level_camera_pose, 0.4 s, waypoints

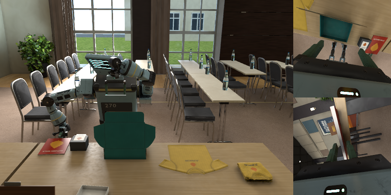R -714 935 1913, 8 0 -100, -1 100 0, 29. L -208 467 1666, 0 100 0, -100 0 -2, 110. Base. Camera 941, 0 29 96, 100 -1 0
R322734728508500400499600500029 L448617666500600500400500498110 B500500500

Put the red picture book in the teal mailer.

R322734720508499400498600499027 L448617667500600500400500499110
